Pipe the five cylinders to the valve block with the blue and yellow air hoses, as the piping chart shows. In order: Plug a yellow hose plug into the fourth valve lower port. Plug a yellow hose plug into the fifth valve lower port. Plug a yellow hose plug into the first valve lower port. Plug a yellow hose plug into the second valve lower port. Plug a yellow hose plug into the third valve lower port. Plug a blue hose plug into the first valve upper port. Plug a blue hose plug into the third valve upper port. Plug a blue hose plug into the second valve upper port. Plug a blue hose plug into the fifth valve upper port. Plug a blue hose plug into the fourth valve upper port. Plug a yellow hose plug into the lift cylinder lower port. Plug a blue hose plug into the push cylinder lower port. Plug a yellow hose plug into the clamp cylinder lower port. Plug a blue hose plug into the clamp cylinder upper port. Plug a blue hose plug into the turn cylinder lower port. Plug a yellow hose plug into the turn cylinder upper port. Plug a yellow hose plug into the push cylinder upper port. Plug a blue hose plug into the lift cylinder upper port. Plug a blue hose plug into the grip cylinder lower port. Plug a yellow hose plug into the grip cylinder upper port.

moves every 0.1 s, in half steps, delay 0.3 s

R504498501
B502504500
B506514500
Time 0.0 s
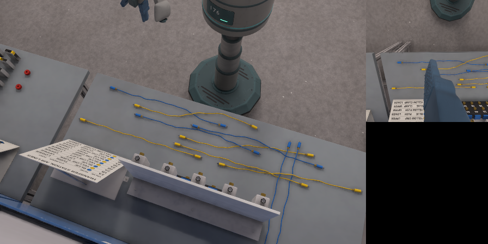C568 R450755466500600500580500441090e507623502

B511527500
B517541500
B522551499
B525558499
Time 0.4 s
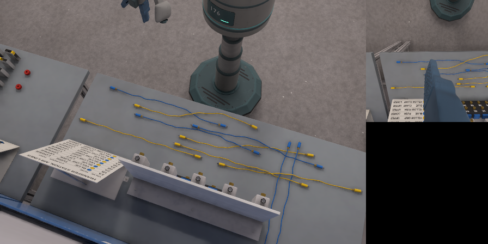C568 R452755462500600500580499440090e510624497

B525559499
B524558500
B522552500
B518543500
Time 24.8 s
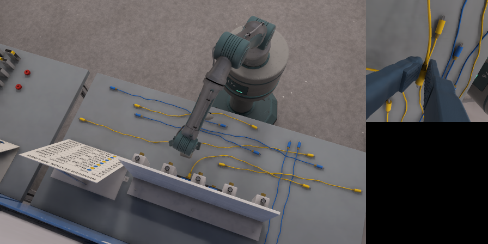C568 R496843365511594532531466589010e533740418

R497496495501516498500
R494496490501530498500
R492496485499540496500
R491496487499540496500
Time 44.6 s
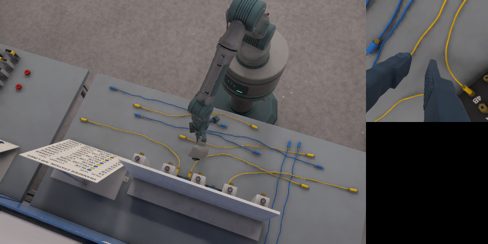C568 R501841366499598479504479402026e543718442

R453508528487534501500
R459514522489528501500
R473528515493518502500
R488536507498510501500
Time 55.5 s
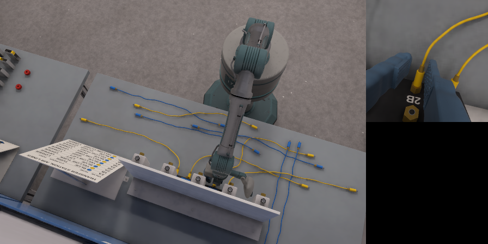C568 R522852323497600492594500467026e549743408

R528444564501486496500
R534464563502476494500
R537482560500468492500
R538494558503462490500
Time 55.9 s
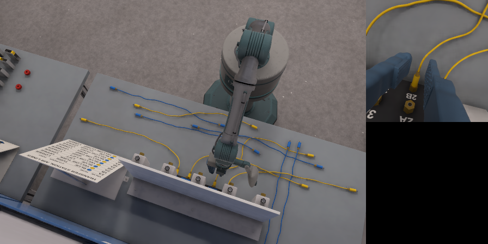C568 R527842333499600492596499471026e552732418

R536498556503460488500
R536500558503460488500
R535500560503460488500
R535500560505460491500
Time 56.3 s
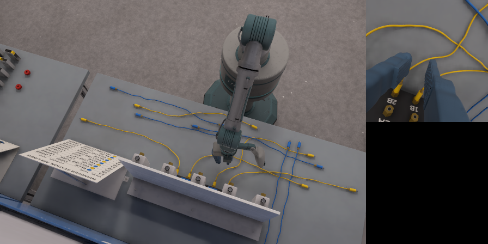C568 R534839344506600493600494496026e554725426

R538500558505460491500
R538500556507460491500
R538500556507460490500
R538500556507460490500
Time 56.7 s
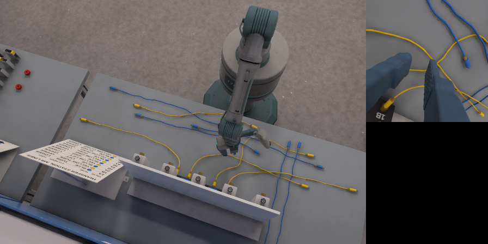C568 R541840355514599498596487523026e556721431

R540500559507462491500
R539500561508462494500
R539500561508460494500
R539498561510460493500
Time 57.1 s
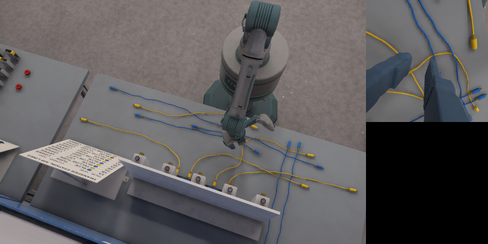C568 R549841366519598506585480548026e558719434

R539498561510460493500
R537498560510460494500
R536502558509462496500
R533508555509464496500
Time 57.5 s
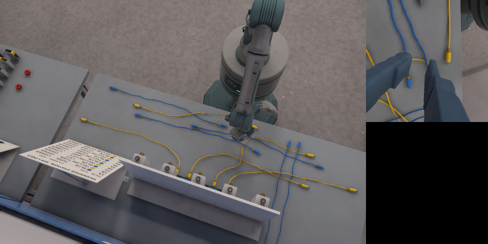C568 R557841378520596518568473568026e561717437

R529516545509470496500
R519530530505480497500
R509538519504490499500
R502528509
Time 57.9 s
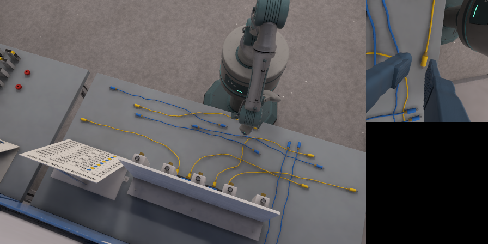C568 R564843388517595528548467581026e564716438

R501510504
R501498502498500499500
hold
R499498502
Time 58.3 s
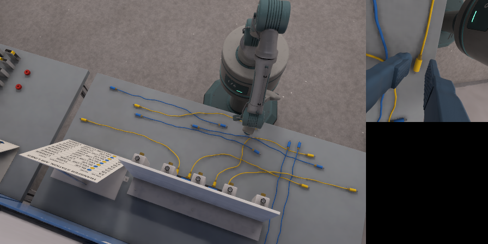C568 R565849390516594531544465583026e565718434

R501510504500500500488
R504530509500498500500
R505542512
R502540507
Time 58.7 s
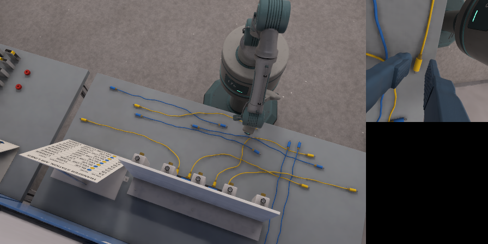C568 R565849390516594530544466583024e565718434

R499532502
R498528501
R497520503
hold
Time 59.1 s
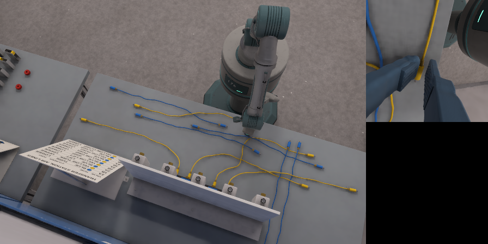C568 R566857391516594531543466583014e564721429

R499504504
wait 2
R499504504500500500493
R499504504500500500493
R499504504500500500493
R499504504500500500495
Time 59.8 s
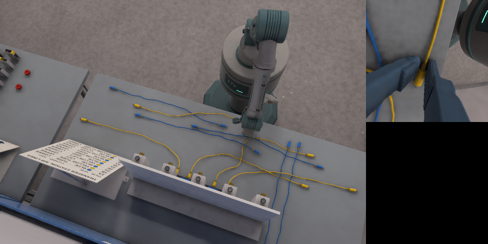C568 R566859391516594530543466583013e564722428

R498486501500500500495
R494454498500500500495
R485424494
R474414489
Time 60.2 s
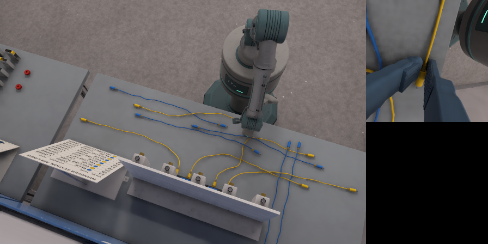C568 R566859391516594531543465583010e564722428

R472434488500500500500
R483464493
hold
hold
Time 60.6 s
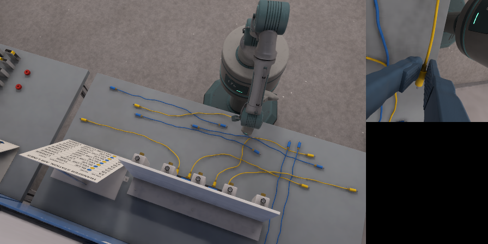C568 R562846389516594530543466583010e563717436

hold
R484496483498514499500
R468494466499528498500
R455494454499538498500
